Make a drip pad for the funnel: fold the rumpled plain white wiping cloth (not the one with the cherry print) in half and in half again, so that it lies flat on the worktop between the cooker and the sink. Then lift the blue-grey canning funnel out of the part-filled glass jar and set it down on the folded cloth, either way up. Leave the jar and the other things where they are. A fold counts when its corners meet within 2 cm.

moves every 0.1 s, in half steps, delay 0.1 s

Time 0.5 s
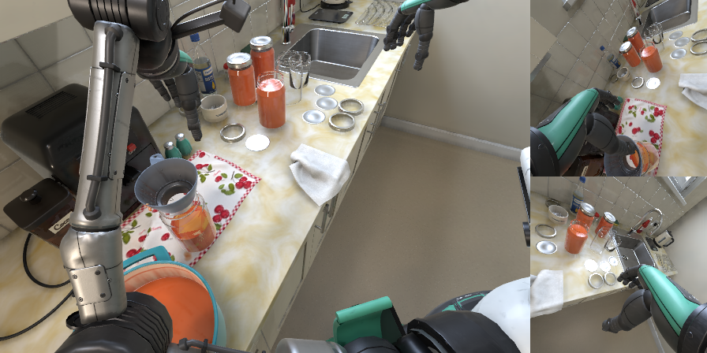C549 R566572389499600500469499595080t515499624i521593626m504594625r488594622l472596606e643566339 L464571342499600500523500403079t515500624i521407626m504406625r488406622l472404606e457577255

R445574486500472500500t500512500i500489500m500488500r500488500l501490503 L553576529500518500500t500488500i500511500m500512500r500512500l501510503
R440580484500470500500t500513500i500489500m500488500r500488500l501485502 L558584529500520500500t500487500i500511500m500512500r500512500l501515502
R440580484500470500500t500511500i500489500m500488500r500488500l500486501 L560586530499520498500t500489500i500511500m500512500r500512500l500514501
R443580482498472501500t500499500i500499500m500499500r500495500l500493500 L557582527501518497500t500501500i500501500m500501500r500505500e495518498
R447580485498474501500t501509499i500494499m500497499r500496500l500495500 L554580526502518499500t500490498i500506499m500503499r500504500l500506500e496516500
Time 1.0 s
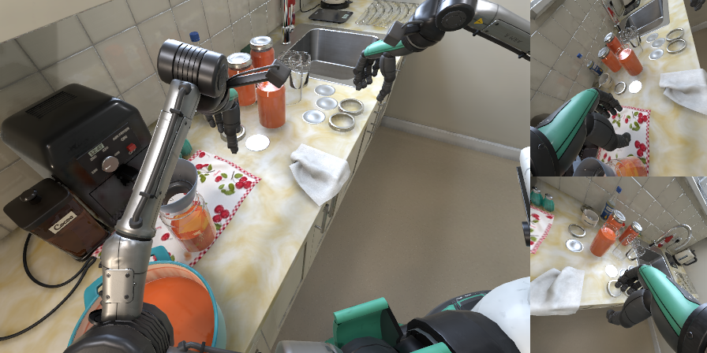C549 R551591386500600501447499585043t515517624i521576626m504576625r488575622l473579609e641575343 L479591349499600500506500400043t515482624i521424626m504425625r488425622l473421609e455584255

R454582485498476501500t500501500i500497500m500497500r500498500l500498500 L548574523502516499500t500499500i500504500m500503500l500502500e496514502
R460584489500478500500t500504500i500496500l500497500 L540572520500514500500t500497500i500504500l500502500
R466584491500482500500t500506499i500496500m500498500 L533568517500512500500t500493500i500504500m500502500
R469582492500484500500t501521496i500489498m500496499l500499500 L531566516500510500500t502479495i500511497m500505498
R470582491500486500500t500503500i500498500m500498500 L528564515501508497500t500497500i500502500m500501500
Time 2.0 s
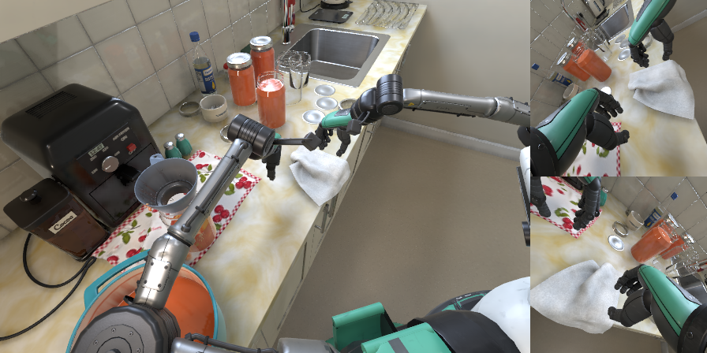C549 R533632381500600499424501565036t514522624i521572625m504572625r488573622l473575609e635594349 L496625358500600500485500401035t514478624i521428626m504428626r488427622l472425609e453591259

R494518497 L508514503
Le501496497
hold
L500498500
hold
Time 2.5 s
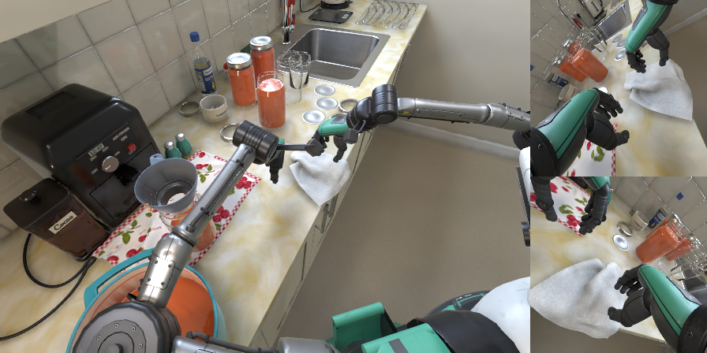C549 R532635380500600500423500563036t514521624i521573625m504572625r488573622l473575609e635597349 L497628358500600500484500401036t514478624i521428626m504428626r488427622l472425609e454591259

hold
R500502500
R500512500
R500522500
R500526500
R500524500500498500500
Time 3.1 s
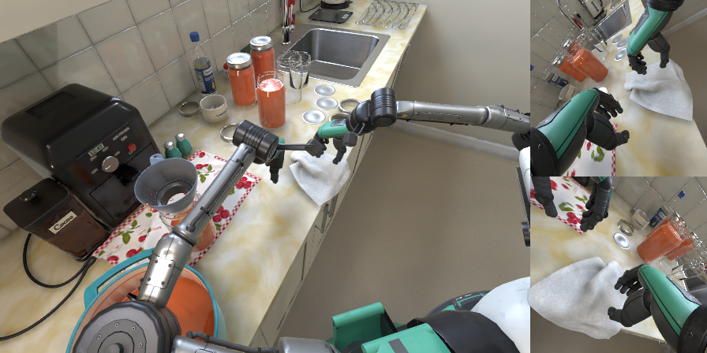C549 R532638381500600500423500563036t514521624i521573625m504572625r488573622l473575609e635597350 L497628358500600500484500401036t514478624i521428626m504428626r488427622l472425609e454591260

R502518499
R501510497
R499506498
R499504498
R500504500
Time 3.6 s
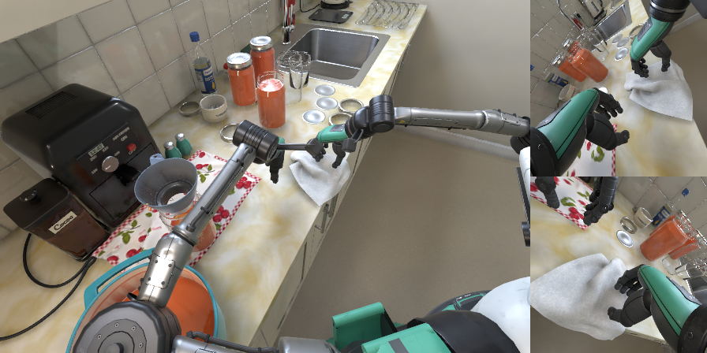C549 R532642380500600500422500563036t514521624i521573625m504572625r488573622l473575609e635599350 L497628358500600500484500401036t514478624i521428626m504428626r488427622l472425609e454591260

R500504500
R500506500
hold
hold
R502500499
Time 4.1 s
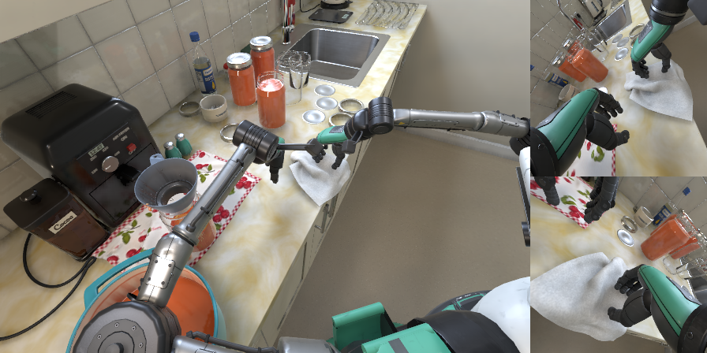C549 R532643381500600500422500563036t514521624i521573625m504572625r488573622l473575609e635600350 L497628358500600500485500401036t514478624i521428626m504428626r488427622l472425609e454591260

R502502499
R500504500
R500504500
R500504500t501500500
Rm500501500
Ri500500501
hold
Rm500501501
hold
R498504501499504498500
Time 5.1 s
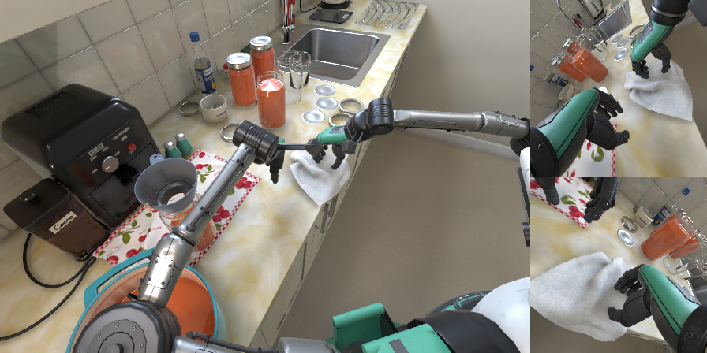C549 R532643381500600500422499563036t515521624i521572626m504572625r488573622l473575609e635600350 L498628358500600500484500401036t514478624i521428626m504428626r488427622l472425609e454591260

R493504504499508498500
R483504511499516498500
R471504517500526500500
R464504521500532500500t500500501
R461504525500536500500i500502500
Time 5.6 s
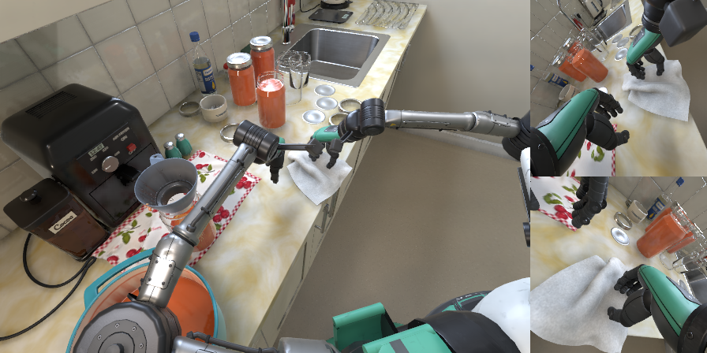C549 R528643383500600500431500573035t515521624i521571626m504572625r488573622l473575609e631599350 L498628358500600500485500401036t514478624i521428626m504428626r488427622l472425609e454591260

R461504525499536498500
R463504524499534498500m500502501
R467502519502528499500i500503500
R478504514502520499500t501501499
R487504509500512500500m500502500
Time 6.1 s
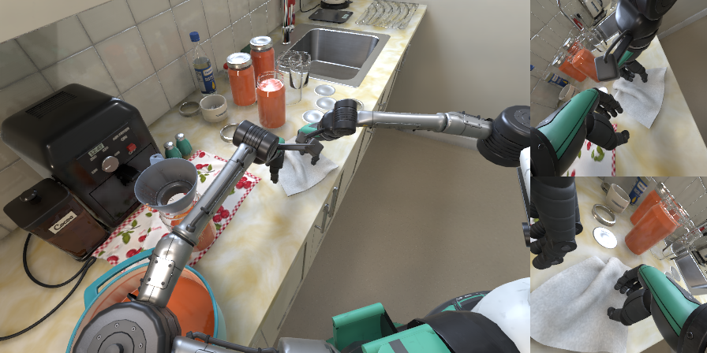C549 R520643388500600499452501588036t515521625i521572625m504572625r488573622l473575609e616598348 L497628358500600500485500401036t514478624i521428626m504428626r488427622l472425609e454591260

R496502505500506500500m500502500
hold
hold
R500494500i501501500
R502486499 L500500500500502500500
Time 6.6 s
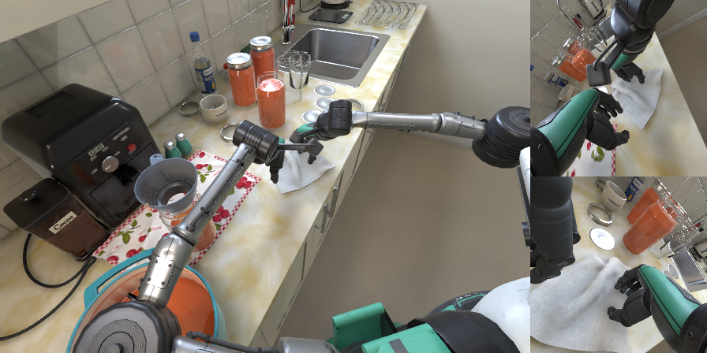C549 R518643389500600499457501590036t515522624i521573625m504573625r488573622l473575609e613597347 L497628358500600500484500401036t514478624i521428626m504428626r488427622l472425609e454591260

R505476497500494500500 L503502501
R508472494500486500500t499500500i500499500m500499500 L506506503500502500500
R515478490500476500500 L510512506501504502500
R521488484500470500500 L513516507501506502500
R525496483500464500500i499499500 L514518509500506500500
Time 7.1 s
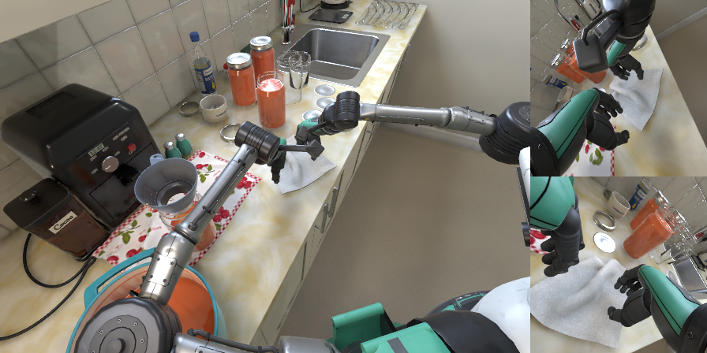C549 R520638387500600500446500584036t515522624i522573625m504573625r488573622l473575609e616596348 L499630359500600500482500402036t514478624i521428626m504428626r488427622l472425609e454591261

R524498481498462501500 L516518510502506499500
R525498483498462501500 L514520511502506499500
R527498482498464501500 L514520509500508500500
R525498483500464500500 L514518509500508500500
R523498484500466500500 L513516507500506500500
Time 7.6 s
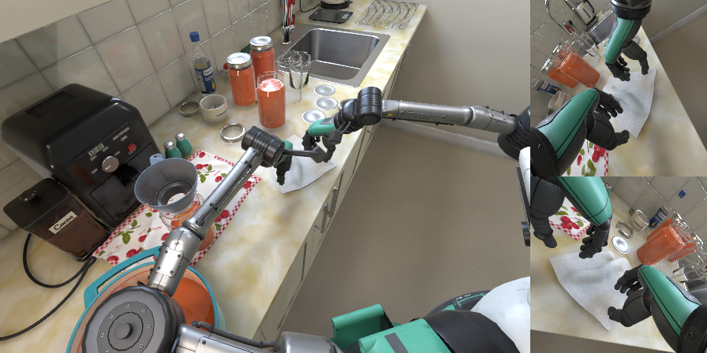C549 R526638383500600500422500563036t515522624i521572625m504573625r488573622l473575609e628598349 L502635362500600500476500403036t514478624i521428626m504428626r488427622l472425609e454591263

R516498487500474500500 L510512506500504500500
R511498490498482501500 L506508503
hold
hold
R500500500
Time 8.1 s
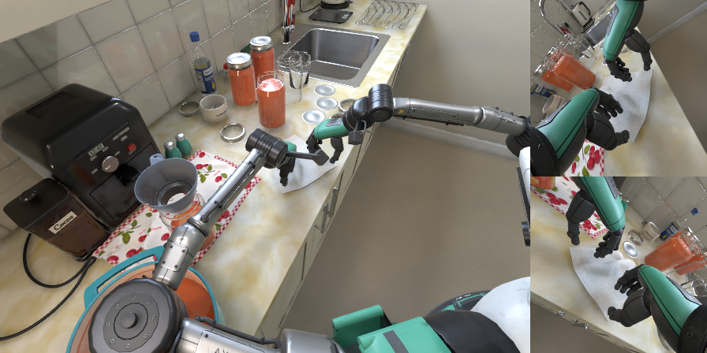C549 R529637380500600500413500549036t515522624i521572625m504573625r488573622l473575609e633600350 L504637363500600500474500404036t514478624i521428626m504428626r488427622l472425609e455592266

hold
R502502499 L500502500
R503512501 L500512500
R505524504500502500500 L500524500
R505530506 L503532501
R505528504500502500500 L503530501
R502522504500502500500 L500522500
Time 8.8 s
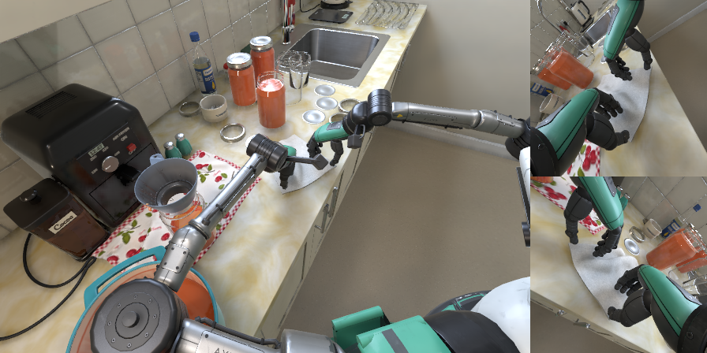C549 R530642381500600500413500550036t515522624i521572625m504573625r488573622l473575609e634602350 L504641363500600500474500404036t514478624i521428626m504428626r488427622l472425609e454593266

R500514500 L499514498
R502512499 L500510500
L500510500
Ri501501500
Rt501499500 Lt501500500
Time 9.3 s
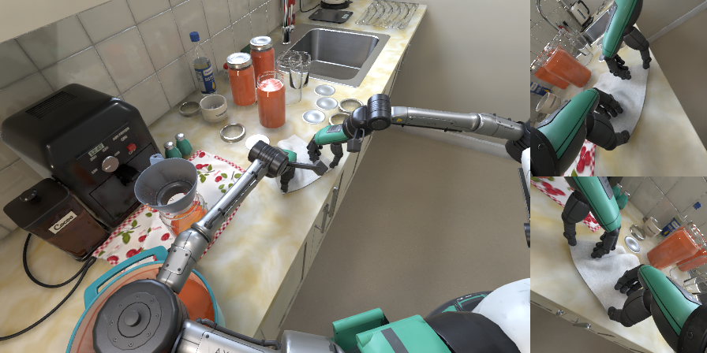C549 R530644381499600501414499550036t514522624i521572625m504573625r488573622l473575609e634603350 L505644363500600501473501404036t514479624i521428626m504428625r488427622l472425609e454594266

hold
Rt501499501i500501501
Rt501501501i500499501m500498501r500497500l500498500 Lt501498501i500503500m500503500r500503500l500502500
R499510503t501504500i500496500m500495500r500495500l500495500 L499508503t501496500i500506500m500505500r500505500l500505500
R497510504t500505500i500495500r500495500 L500508504t500495500r500505500
R496510505t500506500i500494500m500495500r500495500l500495500 L501510506t500494500i500506500m500505500r500505500l500505500
R496510505i500495500m500495500r500495500l500495500 L501508506i500506500m500505500r500505500l500505500
R496510505t500505500i500495500r500495500l500495500 L501508506t500495500i500506500m500505500r500505500l500505500
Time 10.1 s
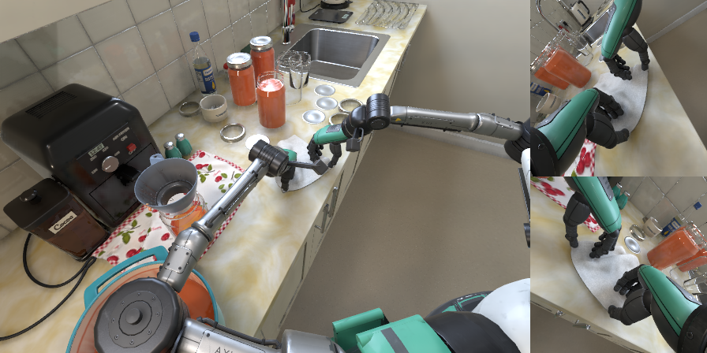C549 R530643382499600500414499550028t515525625i521567625m504568625r488567622l473570609e634603350 L505644363500600501473501404026t515475624i521434626m504433625r488432622l472430609e454594266

R493510504t500506500i500495500m500495500r500495500l500495500 L501510506t500495500i500506500m500505500r500505500l500505500
R493510504i500495500m500496500r500495500l500495500 L501510506t500494499i500506499m500505500r500505500l500505500
R494508505t501506500i500495500m500496501r500495500l500495500 L501510506t500494500i500506500m500505501r500505500l500506500
R496508505t501506500i500495500m500496501r500494500l500495500 L499510507t500494500i500506500m500505500r500505500l500506500
R496510505t501506499i500495500m500496500r500494500l500495500 L500508509t500495500i500505500m500505500r500505500l500506500
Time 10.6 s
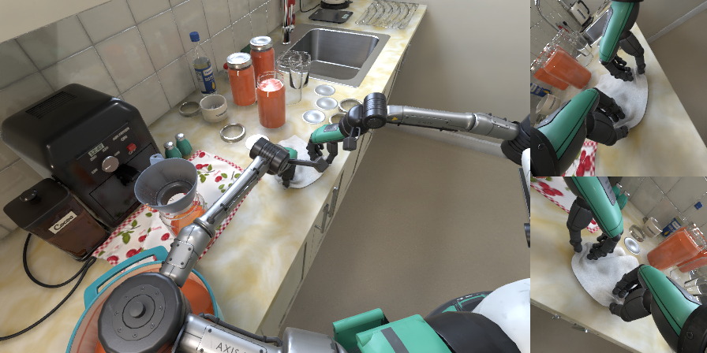C549 R528643382500600500414500550014t514531625i521560625m504561625r488559622l472562609e632602350 L505644365500600501473501404012t515469625i521443625m504441625r488440622l472438609e455594268

R494510505t500507500i500495500m500495500r500494500l500495500 L499510507t500493500i500506500m500505500r500505500l500506500
R494510505t500506500i500494500m500495500r500494500l500495500 L501510506t500493499i500506499m500505500r500505500l500506500
Rt500506500i500494500m500496500r500494500l500494500 Lt500497499i500506499m500505500r500506500l500506500
Rt500503499i500494499m500495500r500495500l500494500 Lm500506500r500506500l500505500
Ri500494498m500494499 L499510503m500506500r500505500
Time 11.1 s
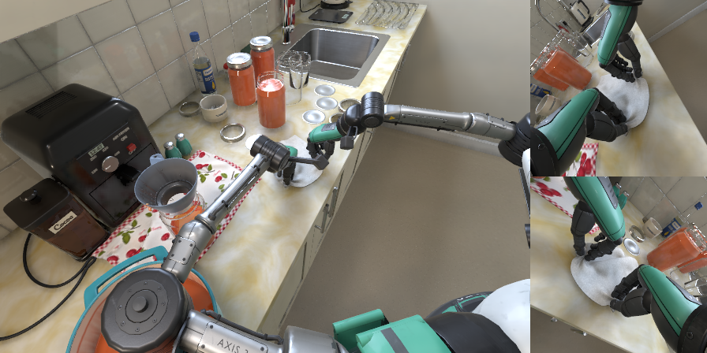C549 R527643383500600500414499550003t515536626i521553626m504554626r487550622l472554609e630602350 L506644366500600501474501404003t515467626i521449626m504448626r487448622l472448610e455594269

Ri500497499 Lt500490498m500501499
R500510500t500507498i500497499m500499499 Lt501483496i499505498m500501498
Rt501514497i499494498m500498499 Lt501477493i499508497m500502497
Rt501519494i499491497m500497498
Rt502522493i499489496m500495498 Lt502479493i499509497m501504498
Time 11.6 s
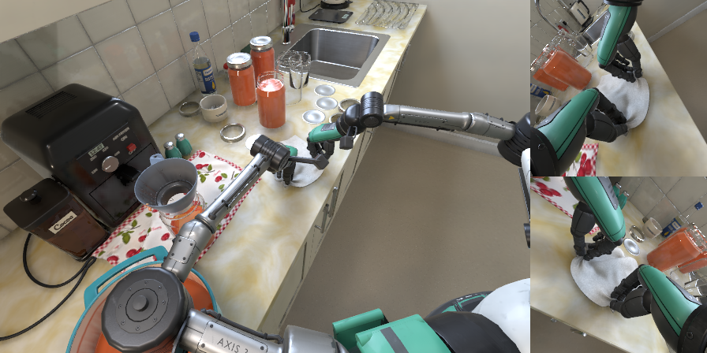C549 R527643383500600500414499550001t515535626i521551626m504552626r487547622l472549609e630602350 L506644366500600501474501404000t515465625i521452625m504449625r487453622l472451610e455594270

Rt502522492
hold
Rt502522492i498489495
Rm501494497
hold
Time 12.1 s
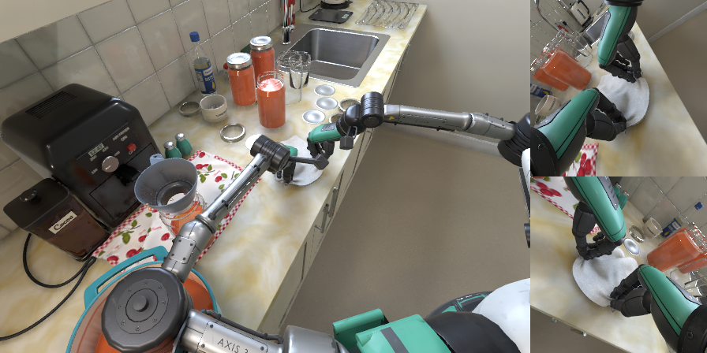C549 R527643383500600500414499550000t515537625i522551626m503551626r487547622l472549609e630602350 L506644366500600501474501404000t515461624i520453624m504449625r487453622l472451610e455594270

R501506502 L499506503
R501500502 L499500503
R501490502 L498488501
R501476502 L500474500
R500464500 L502462499
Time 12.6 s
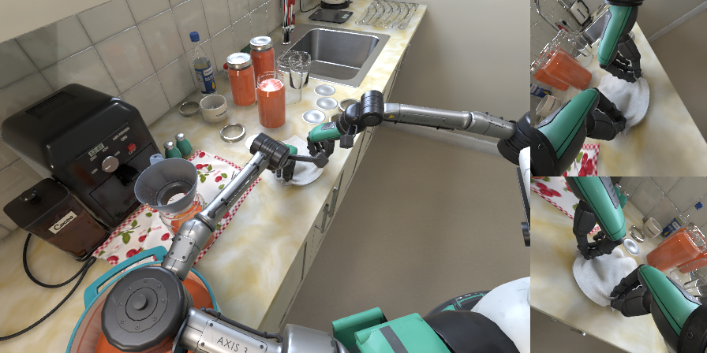C549 R527642383500600500414500550000t515537625i522552626m504551626r487547622l472549609e630602350 L505643367500600500474500404000t513459624i520452625m505451624r487453622l472451610e455593270

R499460498 L502458499m500503499
R499466498 L500464500
R500478500 L500474500
R500488500 L500488500i500507497r500496500l500497500
Ll500496500
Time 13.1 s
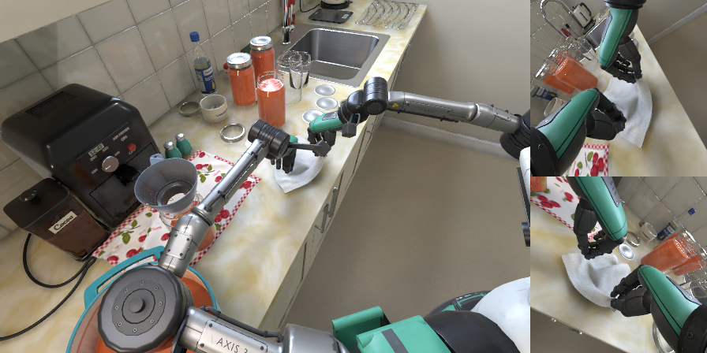C549 R527634383500600500414500550000t515537625i522552626m504551626r487547622l472549609e629599350 L505634367500600500474500404000t513459624i520451625m504451625r487453622l472451610e456591270

hold
Lt502491497i499505498m500502499
Lt501499499i500501499m500499500
Lt501502500i500498501m500496501r500497500l500497500
L499502498500498500500t501511501i501489502m500491501r500492500l499491501
L501506497500494500500t501520501i501479501m500481502r500480501l499481500
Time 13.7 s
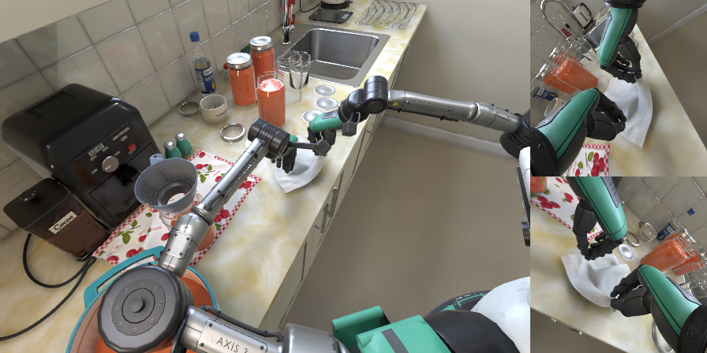C549 R527634383500600500414500550000t515537625i522552626m504551626r487547622l472549609e629598350 L505634367500600500474500404000t514460624i521450625m504450625r487449622l472446610e456591270

L500510496500492500500t500520501i500479500m500479501r500478500l500481500
L500512496500490500500t500513500m500485500r500485499
L500514496500490500500i499492498m500492499r500493499l501493499
L500514496500490500500
L499514494500490500500
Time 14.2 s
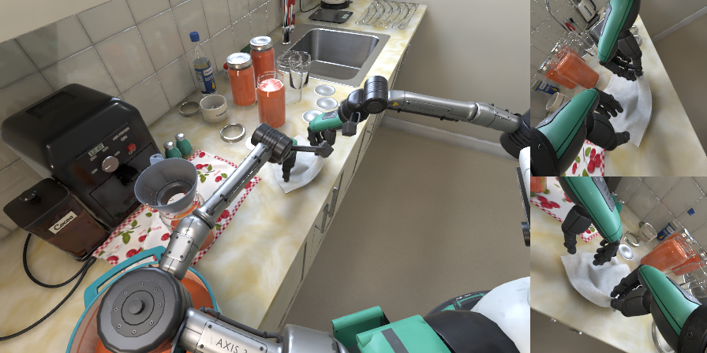C549 R527634383500600500414500550000t515537625i522552626m504551626r487547622l472549609e629598350 L505637366500600500480500402039t515481625i521426626m504427626r487425622l472425610e456592269

L499514494500488500500l500499500
L500514496500488500500
L501510497500492500500
L499508498500494500500e500496500
L499504498e502490499
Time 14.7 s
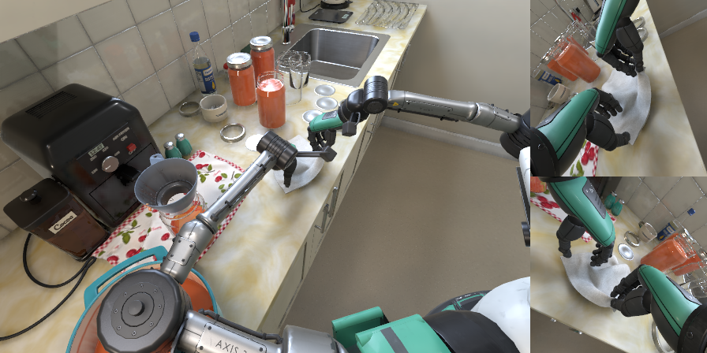C549 R527634383500600500414500550000t515537625i522552626m504551626r487547622l472549609e629598350 L505640365500600500489500401041t515481625i521425625m504425626r487425622l472423609e455593269

Le500496500
hold
hold
hold
hold
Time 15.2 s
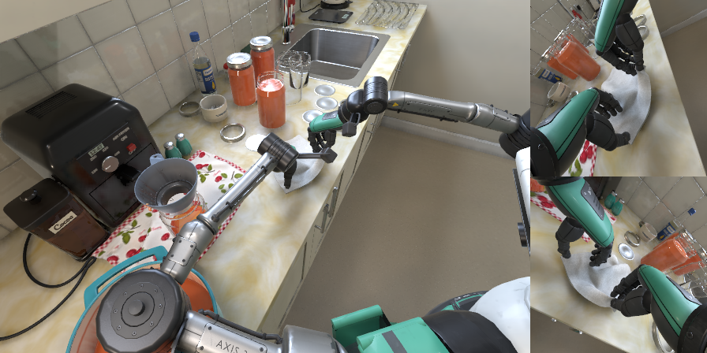C549 R527634383500600500414500550000t515537625i522552626m504551626r487547622l472549609e629599350 L505641365500600500491500400041t515481625i521425625m504425626r487425622l472423609e455592268

hold
L500508500
L500516500498500501500
L499520498
L501516497
L501514497
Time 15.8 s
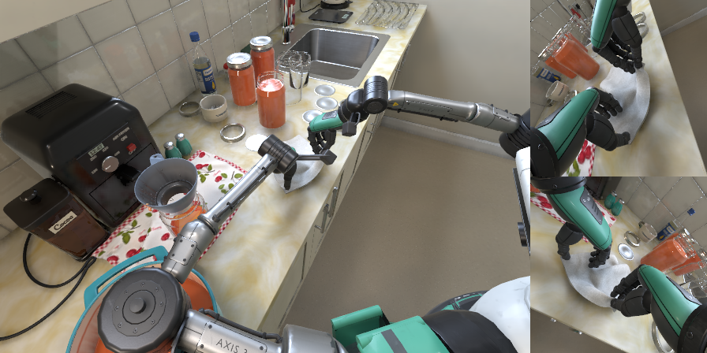C549 R527634383500600500414500550000t515537625i522552626m504551626r487547622l472549609e629599350 L505643365500600500491500400041t515481625i521425625m504425626r487425622l472423609e455592269

L500510500
L500510500
hold
Lt501499500
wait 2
Lt501496500i500503500m500503500r500504500l500504500
L501508502t501494500i500504500m500505500r500505500l500505500
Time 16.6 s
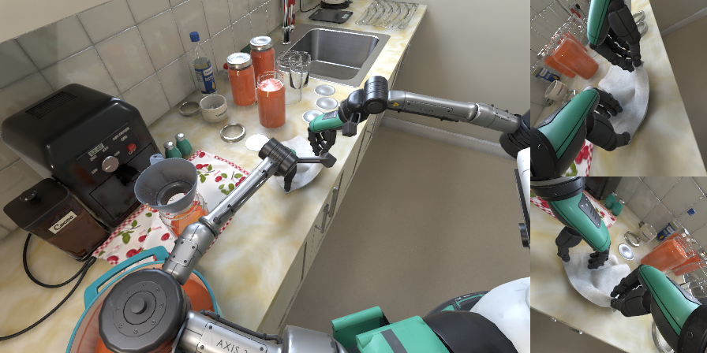C549 R527634383500600500414500550000t515537625i522552626m504551625r487547622l472549609e629599350 L505644364500600500491500400041t514482625i521425625m504426625r487425622l472423609e455593269

L500508504i500504500r500505500l500505500
L500508504t500495500i500504500m500505500r500505500l500505500
L500508504t500495500i500504500m500504500r500505500l500505500
L500508504i500504500m500504500r500505500l500505500
L499508507t500494499i500504500m500504500r500505500l500505500
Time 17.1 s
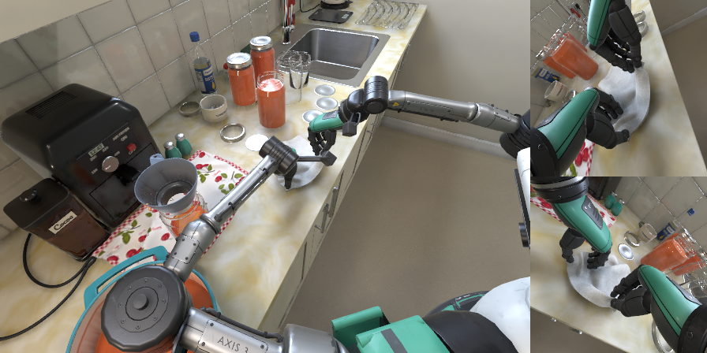C549 R527634383500600500414500550000t515537625i522552626m504551625r487547622l472549609e629599350 L505644366500600500491500400029t515476625i521431625m504433625r487433622l472431609e456593270

L499508507i500504500m500504500r500505500l500505500
L499508507t500495500i500504501m500504501r500505500l500505500
L498508505i500503500m500504500r500505500l500505500
L498508505t500496500i500504500m500504500r500505500l500505500
L498508505t500495500i500505500m500505500r500505500l500505500
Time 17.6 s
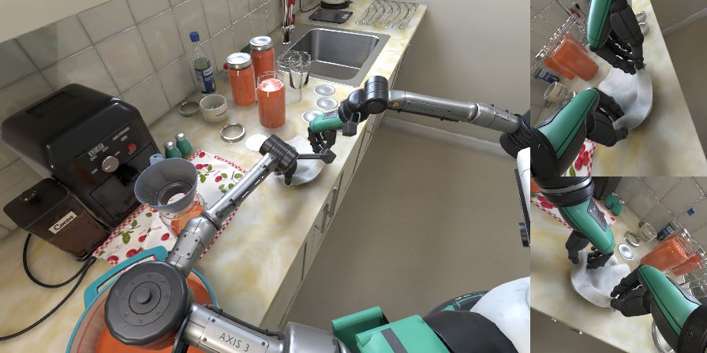C549 R527634383500600500414500550000t515537625i522552626m504551625r487547622l472549609e629599350 L506644367500600500491500400017t515471625i521438625m504440625r487441622l472439609e456593271

L499508507t500494500r500506500l500505500
L499508507i500504500m500504500r500506500l500505500
Lt500494500i500505500m500504500r500506500l500506500
L499508503t501494500m500504501r500506500l500506500
Lt501493499i500505500m500504500l501505500
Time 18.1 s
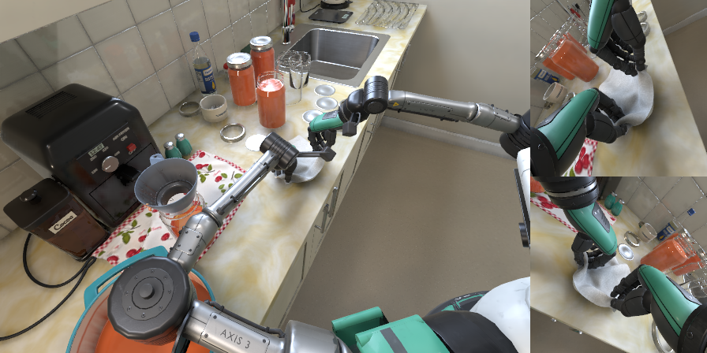C549 R527634383500600500414500550000t515537625i522552626m504551625r487547622l472549609e629599350 L506644369500600500491500400006t514466625i521444625m504445625r487448622l472446609e456593272

Lt501497499i500506500m500505500
Li500506499m500506499
Li500507498m500506499
Lt501488497i500504498m500502498
Lt502482495i499507497m500503498
Lt502477493i499509496m501504497
